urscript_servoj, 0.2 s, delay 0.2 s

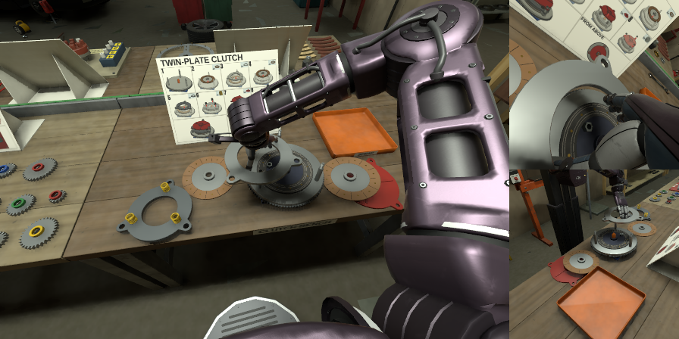R joints 112 28 -127 112 74 -73 107, 479 -112 996, -23 -5 -97, 90 -40 -19, 81, tips 33 8 105, 22 114 89, 4 116 97, -13 109 95, -32 103 71. Torso joints 718. Base. Head -13 52. Camera 126 -20 1432, 60 -14 -79, -23 -97 0
servoj([1.9543, 0.4839, -2.2149, 1.9559, 1.2909, -1.2692, 1.8643])
rq_move(0)
set_thumb([0.033, 0.008, 0.105])
set_index([0.022, 0.114, 0.089])
set_middle([0.004, 0.116, 0.097])
set_ring([-0.013, 0.109, 0.095])
set_little([-0.032, 0.103, 0.071])
set_torso([0.718])
set_base([0.000, 0.000, 0.0000])
set_head([-0.2310, 0.9069])

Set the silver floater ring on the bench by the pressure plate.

servoj([1.9672, 0.3671, -2.2008, 1.9423, 1.3209, -1.2451, 1.8927])
set_thumb([0.038, -0.024, 0.094])
set_index([0.022, 0.116, 0.086])
set_middle([0.003, 0.129, 0.085])
set_ring([-0.020, 0.120, 0.084])
set_base([0.000, 0.000, 0.0001])
